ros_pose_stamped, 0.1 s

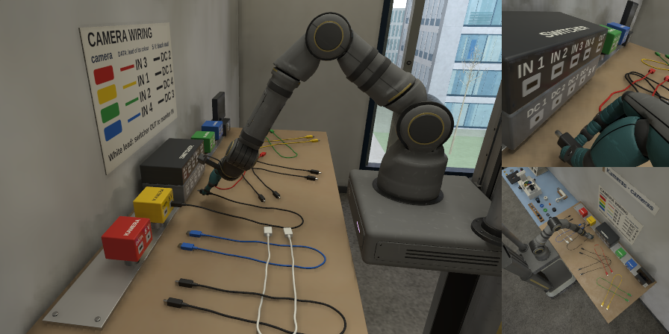R 556 -94 39, 50 5 -86, 10 -99 0, 1, tips 20 29 104, 14 47 105, 6 38 53. Base. Camera 315 737 495, 13 -90 -41, -99 -14 1
pose: {position: {x: 0.5556, y: -0.0936, z: 0.0386}, orientation: {x: -0.964, y: -0.048, z: -0.261, w: 0.014}}
gripper: {position: 0.0010}
thumb: {thumb_x: 0.0198, thumb_y: 0.0288, thumb_z: 0.1040}
index: {index_x: 0.0142, index_y: 0.0469, index_z: 0.1046}
middle: {middle_x: 0.0056, middle_y: 0.0379, middle_z: 0.0526}
base: {forward: 0.0000, left: 0.0000, turn_left: 0.000}

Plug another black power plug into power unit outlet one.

pose: {position: {x: 0.5745, y: -0.1015, z: 0.0361}, orientation: {x: -0.965, y: -0.003, z: -0.261, w: 0.001}}
gripper: {position: 0.0000}
thumb: {thumb_x: 0.0188, thumb_y: 0.0465, thumb_z: 0.0971}
index: {index_x: 0.0163, index_y: 0.0315, index_z: 0.0982}
middle: {middle_x: 0.0056, middle_y: 0.0372, middle_z: 0.0531}
base: {forward: -0.0001, left: 0.0000, turn_left: 0.000}
